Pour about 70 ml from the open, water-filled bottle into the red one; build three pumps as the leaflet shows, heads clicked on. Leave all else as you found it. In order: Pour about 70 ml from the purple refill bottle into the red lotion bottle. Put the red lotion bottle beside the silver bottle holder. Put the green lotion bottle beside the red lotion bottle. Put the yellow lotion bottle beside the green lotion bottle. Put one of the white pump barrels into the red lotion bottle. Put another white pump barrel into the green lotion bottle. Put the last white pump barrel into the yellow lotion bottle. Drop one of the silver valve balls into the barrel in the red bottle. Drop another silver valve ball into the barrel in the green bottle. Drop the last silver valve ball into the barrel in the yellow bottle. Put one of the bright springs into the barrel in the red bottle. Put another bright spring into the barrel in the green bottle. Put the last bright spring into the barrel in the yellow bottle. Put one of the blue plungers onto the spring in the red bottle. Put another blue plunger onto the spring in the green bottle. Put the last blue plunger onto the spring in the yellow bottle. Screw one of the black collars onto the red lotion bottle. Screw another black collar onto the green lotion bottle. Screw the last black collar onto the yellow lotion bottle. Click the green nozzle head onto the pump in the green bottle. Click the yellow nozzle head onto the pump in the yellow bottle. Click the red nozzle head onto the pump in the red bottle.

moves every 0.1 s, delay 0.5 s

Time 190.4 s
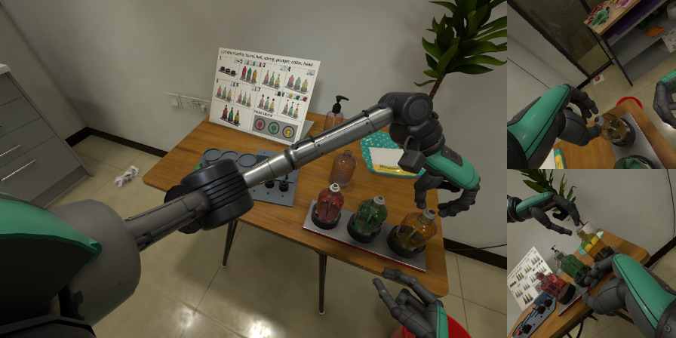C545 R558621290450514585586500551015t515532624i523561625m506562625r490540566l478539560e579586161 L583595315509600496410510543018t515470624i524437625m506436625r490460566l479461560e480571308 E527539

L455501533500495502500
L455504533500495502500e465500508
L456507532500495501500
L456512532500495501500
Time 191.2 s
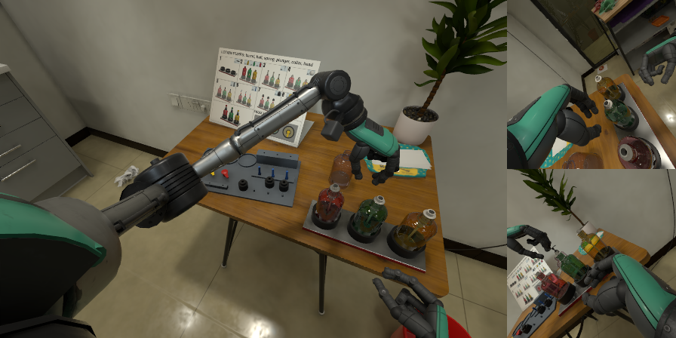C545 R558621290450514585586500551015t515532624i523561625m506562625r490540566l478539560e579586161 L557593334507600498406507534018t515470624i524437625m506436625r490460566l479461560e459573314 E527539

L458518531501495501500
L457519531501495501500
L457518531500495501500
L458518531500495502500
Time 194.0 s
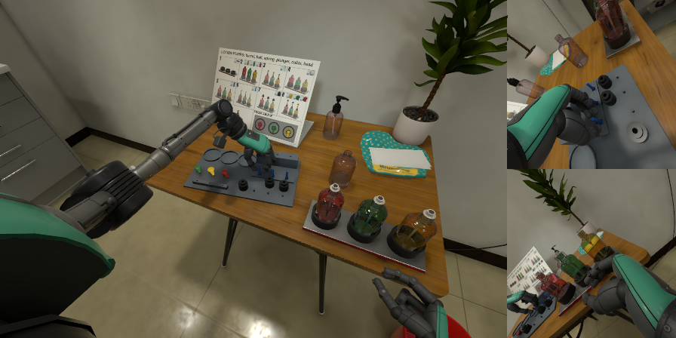C545 R558621290450514585586500551015t515532624i523561625m506562625r490540566l478539560e579586161 L497627379500600500401500510016t515468624i524438625m506437625r490460566l479461560e434575312 E527539

Lt500496500i500504500m500504500
Lt500496500i500505500m500504500
Lt500499500i500503500m500502500
Lt500498499i500500499m500499499l500500499
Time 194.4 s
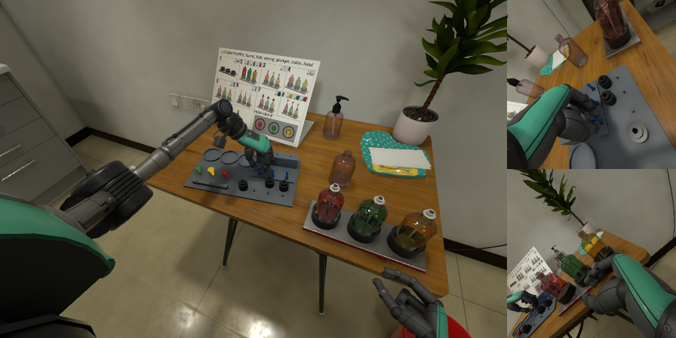C545 R558621290450514585586500551015t515532624i523561625m506562625r490540566l478539560e579586161 L497627379500600500401500510005t515463624i524443625m506442625r490460566l479461560e434575312 E527539

Lr500500499
Lm500499500
L500498499
L502488498m500501500r500500499l500500499
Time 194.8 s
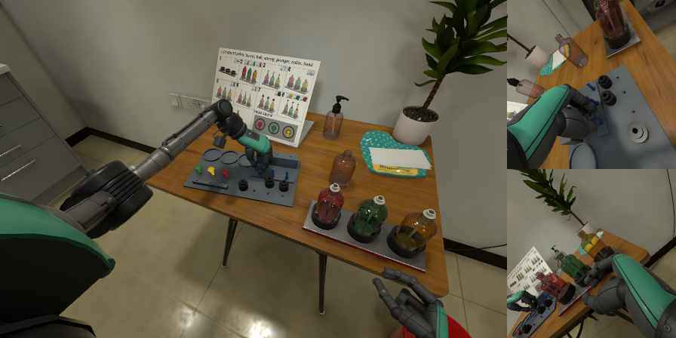C545 R558621290450514585586500551015t515532624i523561625m506562625r490540566l478539560e579586161 L497627379500600500401500510000t515460625i524447626m506446625r490460566l479461560e434575312 E527539

L505477495500500499500
L511470488500500497500e488496499
L517469480499500495500
L524470473498500493500
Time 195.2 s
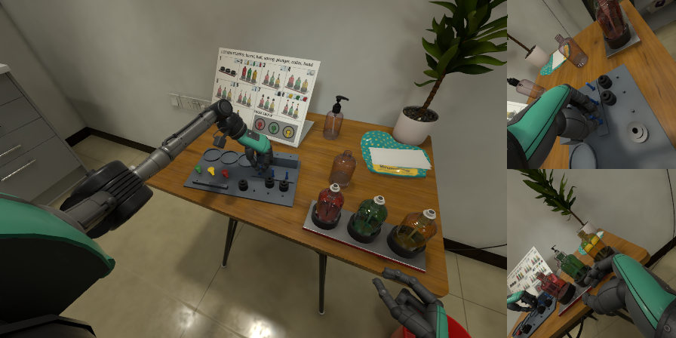C545 R558621290450514585586500551015t515532624i523561625m506562625r490540566l478539560e579586161 L497627379500600500401500510000t515459624i524446625m506445625r490460565l479461559e434575312 E527539

L528472470497500493500
L530474468498500493500
L530474467498500493500
L530475467498500493500
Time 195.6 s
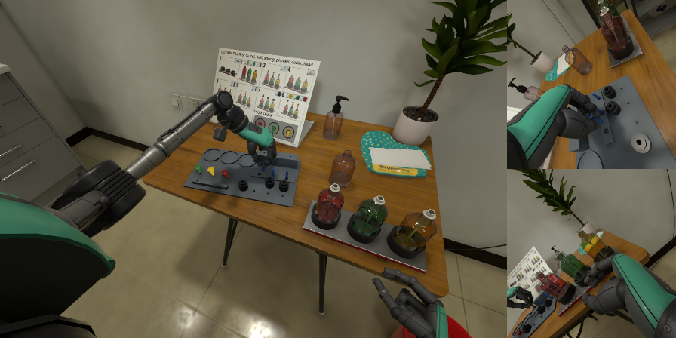C545 R558621290450514585586500551015t515532624i523561625m506562625r490540566l478539560e579586161 L501618375503600500401503510000t515459624i524446625m506445625r490460564l478461558e431574312 E527539

L530475467498500493500
L531475467498500493500
L530476467498501493500
L529477469498501493500
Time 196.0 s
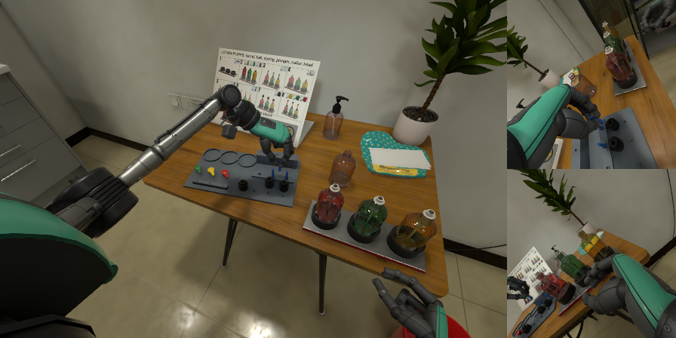C545 R558621290450514585586500551015t515532624i523561625m506562625r490540566l478539560e579586161 L512606363513599498401513510000t515459624i524446625m506445625r490460564l478461558e427575309 E527539

L526479471498500494500
L522484476498500495500
L517491481499500496500
L511500487500500497500
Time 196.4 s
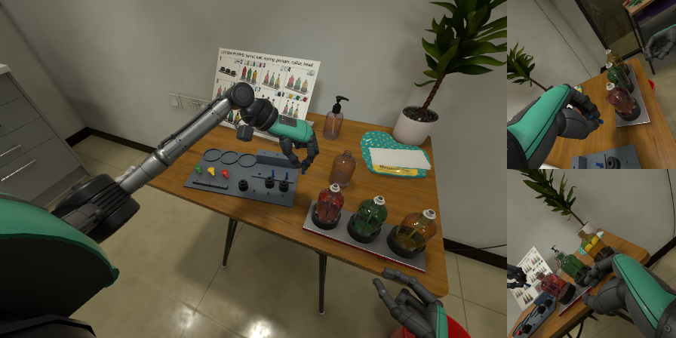C545 R558621290450514585586500551015t515532624i523561625m506562625r490540566l478539560e579586161 L525596349522597496403523509000t515459624i524446625m506445625r490460564l478461558e428578308 E527539

L507506492500500498500
hold
L501502499
hold
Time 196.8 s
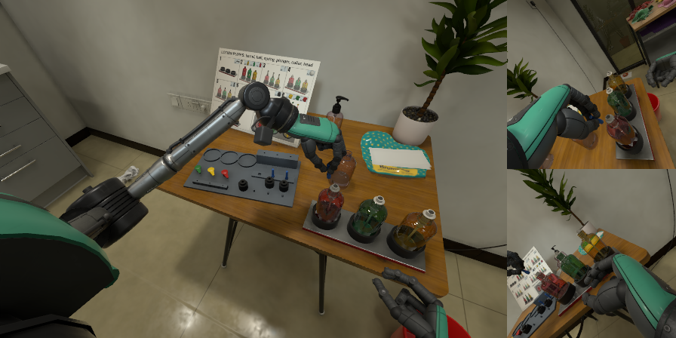C545 R558621290450514585586500551015t515532624i523561625m506562625r490540566l478539560e579586161 L535588338530595493405530509000t515459624i524446625m506445625r490460564l478461558e431580307 E527539

hold
L499503499504499497500
L498506499507497494500
L498507499
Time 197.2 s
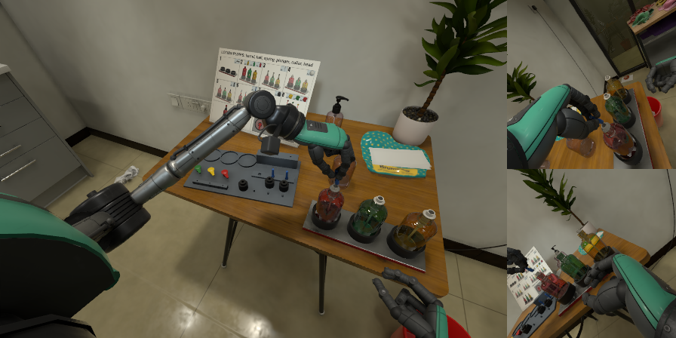C545 R558621290450514585586500551015t515532624i523561625m506562625r490540566l478539560e579586161 L538590335532595493406532509000t515459624i524446625m506445625r490460564l478461558e432582306 E527539

L499505500502499498500
L500503500
L498502500
L497501500
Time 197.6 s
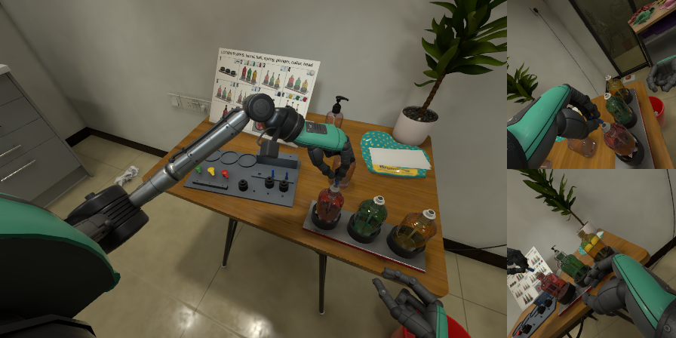C545 R558621290450514585586500551015t515532624i523561625m506562625r490540566l478539560e579586161 L538590335534594497407535509000t515459624i524446625m506445625r490460564l478461558e431582305 E527539

L498501500500500501500
L502501500501500506500
L505500500501500510500
L506499500501500512500
